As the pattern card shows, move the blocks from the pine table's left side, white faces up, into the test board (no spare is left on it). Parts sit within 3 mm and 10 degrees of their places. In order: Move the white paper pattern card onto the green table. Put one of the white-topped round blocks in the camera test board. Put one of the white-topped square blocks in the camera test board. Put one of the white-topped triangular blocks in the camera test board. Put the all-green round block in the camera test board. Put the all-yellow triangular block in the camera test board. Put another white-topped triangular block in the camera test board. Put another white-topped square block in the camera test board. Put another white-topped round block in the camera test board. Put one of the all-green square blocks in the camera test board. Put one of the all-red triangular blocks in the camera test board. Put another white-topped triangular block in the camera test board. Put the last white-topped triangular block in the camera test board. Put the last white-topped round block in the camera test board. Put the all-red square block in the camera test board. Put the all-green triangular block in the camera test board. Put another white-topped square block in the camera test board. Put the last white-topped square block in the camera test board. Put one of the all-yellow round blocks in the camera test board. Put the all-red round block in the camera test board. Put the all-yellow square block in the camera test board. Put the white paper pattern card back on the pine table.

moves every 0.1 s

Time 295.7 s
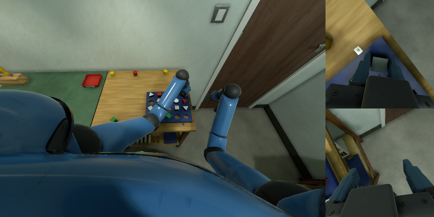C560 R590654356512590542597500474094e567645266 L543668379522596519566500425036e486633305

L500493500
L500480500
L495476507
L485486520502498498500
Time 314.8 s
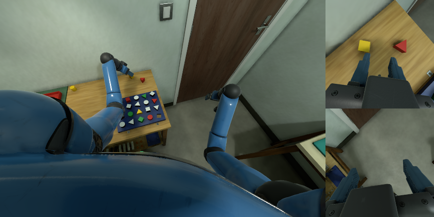C560 R591654356512590542597499474094e567645266 L438654418530586542582500442040e439628320

hold
hold
L499501501500500500503
L497504509
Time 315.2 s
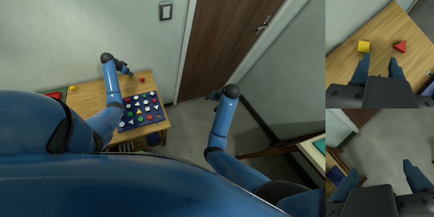C560 R590654356512590542597500474094e567645266 L438654418530586542582500442040e439628320

L495508519
L494511525
L493513527
L493512522
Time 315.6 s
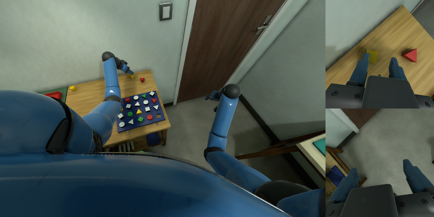C560 R590654356512590542597500474094e566645266 L436658427530586542582500442043e437620327

L495511516
L497506508
hold
hold
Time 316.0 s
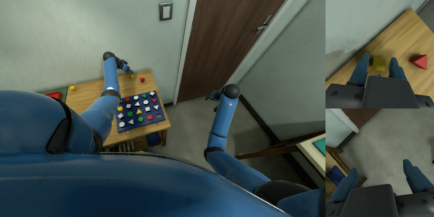C560 R590654356512590542597500474094e567645266 L434662433530586542582500442043e436615331

hold
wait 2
L501500500
hold
L501500500
